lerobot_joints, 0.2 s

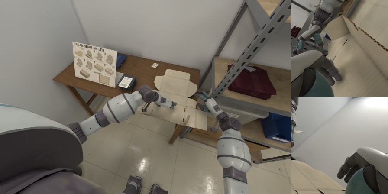R joints 15 16 0 79 115 -51 -106, 691 -185 61, 63 57 -53, 29 46 84, 67, tips 21 14 153, 30 102 155, 5 102 154. L joints 23 29 -37 105 46 -53 -57, 588 40 25, 46 0 -89, -9 100 -4, 71, tips 21 -13 153, 30 -104 154, 6 -103 154. Torso joints 565. Base. Camera 98 24 757, 56 20 -80, 33 -94 0
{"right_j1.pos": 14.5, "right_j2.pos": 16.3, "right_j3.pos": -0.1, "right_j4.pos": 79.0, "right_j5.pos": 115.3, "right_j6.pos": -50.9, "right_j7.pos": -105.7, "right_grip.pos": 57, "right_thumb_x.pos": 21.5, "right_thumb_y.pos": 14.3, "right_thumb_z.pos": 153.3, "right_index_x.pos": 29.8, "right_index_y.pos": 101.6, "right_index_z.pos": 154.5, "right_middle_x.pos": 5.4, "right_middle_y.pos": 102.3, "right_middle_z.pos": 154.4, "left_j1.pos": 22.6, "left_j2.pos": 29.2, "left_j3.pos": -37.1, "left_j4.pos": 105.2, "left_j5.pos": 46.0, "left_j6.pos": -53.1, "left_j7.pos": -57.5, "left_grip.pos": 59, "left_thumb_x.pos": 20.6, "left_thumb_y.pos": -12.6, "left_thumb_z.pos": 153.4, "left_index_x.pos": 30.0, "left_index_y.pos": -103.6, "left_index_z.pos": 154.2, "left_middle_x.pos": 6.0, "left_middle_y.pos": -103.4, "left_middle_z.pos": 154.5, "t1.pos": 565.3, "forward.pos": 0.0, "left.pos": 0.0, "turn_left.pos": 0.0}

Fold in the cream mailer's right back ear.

{"right_j1.pos": 16.3, "right_j2.pos": 15.1, "right_j3.pos": 0.8, "right_j4.pos": 76.1, "right_j5.pos": 115.7, "right_j6.pos": -53.6, "right_j7.pos": -112.5, "right_grip.pos": 57, "right_thumb_x.pos": 21.1, "right_thumb_y.pos": 13.8, "right_thumb_z.pos": 153.3, "right_index_x.pos": 29.8, "right_index_y.pos": 101.8, "right_index_z.pos": 154.5, "right_middle_x.pos": 5.4, "right_middle_y.pos": 102.4, "right_middle_z.pos": 154.4, "left_j1.pos": 22.5, "left_j2.pos": 29.2, "left_j3.pos": -37.2, "left_j4.pos": 104.0, "left_j5.pos": 47.5, "left_j6.pos": -52.1, "left_j7.pos": -58.7, "left_grip.pos": 47, "left_thumb_x.pos": 28.8, "left_thumb_y.pos": -15.5, "left_thumb_z.pos": 154.0, "left_index_x.pos": 31.7, "left_index_y.pos": -101.3, "left_index_z.pos": 154.8, "left_middle_x.pos": 6.1, "left_middle_y.pos": -104.1, "left_middle_z.pos": 154.5, "t1.pos": 564.2, "forward.pos": 0.0, "left.pos": 0.0, "turn_left.pos": 0.0}
